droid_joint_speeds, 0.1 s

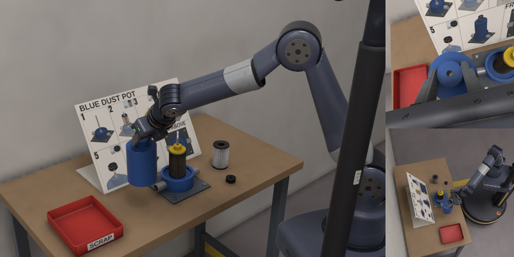R joints -58 37 77 -38 36 -121, 451 476 235, 59 26 -76, 41 -91 1, 40. Torso joints 512. Camera -720 712 866, 85 -28 -45, -31 -95 2

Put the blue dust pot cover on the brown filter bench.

[-0.06, 0.38, 0.13, -0.55, -0.38, 0.64, 0.99, 0.000]
